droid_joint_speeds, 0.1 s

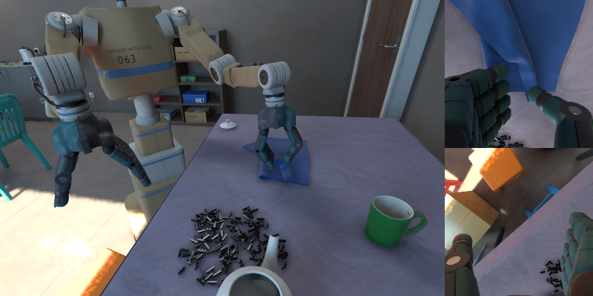R joints 52 18 68 20 -117 -81, 646 -263 153, 0 0 -100, 0 100 0, 156, tips 0 -96 181, 43 93 184, 14 93 184, -14 93 184, -43 93 184. L joints 55 15 48 15 -91 -128, 723 256 75, 15 0 -99, 68 73 10, 29, tips 0 29 181, 43 -26 184, 14 -26 184, -14 -26 184, -43 -26 184. Torso joints 485. Camera 1206 -224 490, -77 42 -49, 51 86 -7

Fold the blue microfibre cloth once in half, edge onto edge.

[0.00, 0.00, -0.01, 0.00, 0.00, 0.00, 0.00, 0.000, 0.000, 0.000, 0.000, 0.000, 0.000, 0.000, 0.000, 0.000, 0.000, 0.000, 0.000, 0.000, 0.000, 0.000, -0.57, 0.02, 1.22, -0.01, -0.53, 0.72, 0.81, 0.000, 0.000, 0.000, 0.000, 0.000, 0.000, 0.000, 0.000, 0.000, 0.000, 0.000, 0.000, 0.000, 0.000, 0.000, 0.000]
